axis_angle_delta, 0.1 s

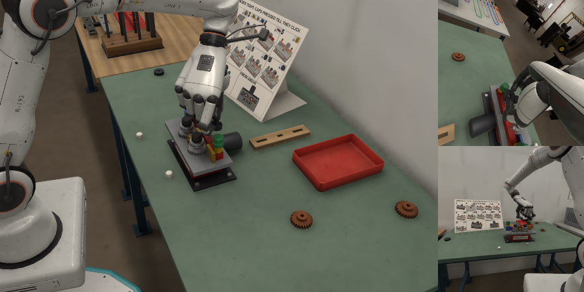R 525 132 138, 1 -1 -100, -51 -86 0, 14, tips 23 42 155, 25 91 156, 9 64 89, -14 61 79, -31 60 72. Base. Camera 358 -676 755, 17 75 -64, 98 -22 0

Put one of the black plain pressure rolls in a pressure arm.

position: -0.6 0.9 -0.3; rotation: 0.91 0.41 -0.05 0.5; gripper: 0.0; thumb: 0.2 1.9 -0.8; index: 0.3 -1.8 -0.9; middle: 0.0 0.0 0.0; ring: -0.1 0.0 0.0; little: 0.1 0.0 0.0
